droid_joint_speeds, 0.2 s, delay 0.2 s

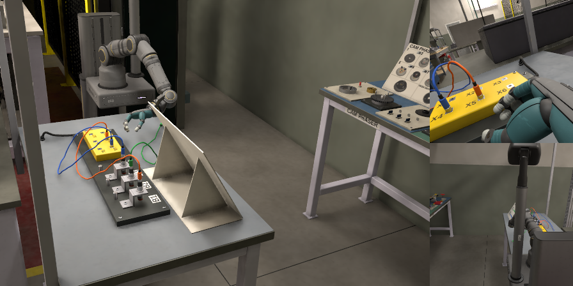R joints -15 60 -3 71 111 -75 20, 620 -72 953, 70 -53 -48, -60 -80 0, 24, tips 13 21 105, 17 58 105, 3 58 105. Torso joints 587. Base. Camera 2237 -547 1702, -80 42 -43, 45 89 5

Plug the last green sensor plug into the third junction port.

[0.02, 0.05, 0.41, -0.39, 0.50, -0.52, -0.66, 0.69, 0.000, 0.000, 0.000, 0.000, 0.000, 0.000, 0.000, 0.000, 0.000, 0.000, 0.000, 0.000, 0.00]
